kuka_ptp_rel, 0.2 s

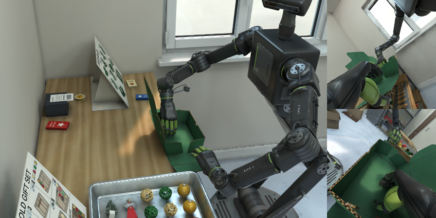R joints 50 31 -62 82 85 -65 -53, 473 -73 818, 1 0 -100, 0 100 0, 42, tips 15 18 125, 21 76 125, 4 75 125, -13 76 122, -28 78 110. L joints 54 63 -96 78 3 63 48, 403 224 845, 11 -70 -71, -11 70 -71, 63, tips 15 -7 124, 21 -85 126, 4 -85 125, -13 -86 122, -27 -88 109. Torso joints 441. Base. Camera 806 1357 1791, -17 -85 -51, -98 19 2

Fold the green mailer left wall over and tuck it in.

R: GRIP(41.2)
L: PTP_REL {A1 1.77, A2 1.63, A3 0.18, A4 2.85, A5 -1.06, A6 -0.98, A7 2.27}
L: GRIP(62.2)
